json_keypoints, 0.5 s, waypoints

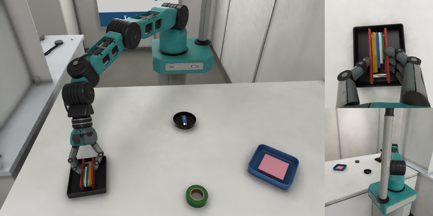R 727 -324 35, 56 6 -83, 12 -99 0, 30, tips 0 -22 121, 19 19 122, 0 23 123, -19 22 123. Camera 1220 -117 635, -79 4 -61, 5 100 0
{"arm": {"points": [660.3, -331.3, 134.4, 724.0, -298.6, 34.8, 730.0, -348.5, 35.0], "thumb": [0.0, -22.4, 121.1], "index": [19.3, 19.5, 122.2], "middle": [0.0, 22.6, 122.9], "ring": [-19.3, 22.3, 123.0]}}

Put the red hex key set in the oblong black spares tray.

{"arm": {"points": [661.1, -331.4, 130.2, 725.7, -306.2, 30.7, 729.9, -341.3, 30.8], "thumb": [0.0, -11.4, 118.1], "index": [19.3, 14.4, 121.2], "middle": [0.0, 13.6, 119.9], "ring": [-19.3, 15.3, 121.0]}}
